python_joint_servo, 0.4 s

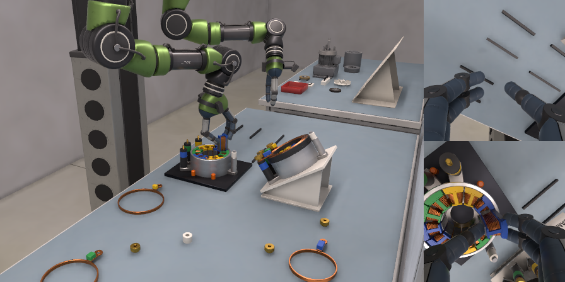R joints -49 -18 102 3 -107 4, 242 -25 906, 19 23 -96, 68 67 29, 22, tips 0 -20 144, 12 19 146, -12 19 146. L joints 22 -14 105 40 -96 83, 362 258 951, 0 0 -100, 22 -98 0, 26, tips 0 22 146, 12 -21 147, -12 -21 147. Torso joints 841. Base. Camera 488 -1136 1365, -22 90 -38, 97 24 0
right.servo_j([-0.858, -0.316, 1.779, 0.050, -1.859, 0.067])
right.gripper.move(0.022)
right.move_thumb(0.000, -0.020, 0.144)
right.move_index(0.012, 0.019, 0.146)
right.move_middle(-0.012, 0.019, 0.146)
left.servo_j([0.383, -0.249, 1.825, 0.695, -1.681, 1.448])
left.gripper.move(0.026)
left.move_thumb(0.000, 0.022, 0.146)
left.move_index(0.012, -0.021, 0.147)
left.move_middle(-0.012, -0.021, 0.147)
torso.move(0.841)
base.move(0.000, 0.000, 0.000)

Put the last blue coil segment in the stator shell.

right.servo_j([-0.860, -0.308, 1.734, 0.050, -1.822, 0.067])
right.gripper.move(0.007)
right.move_thumb(0.000, 0.000, 0.137)
right.move_index(0.012, 0.004, 0.141)
right.move_middle(-0.012, 0.005, 0.141)
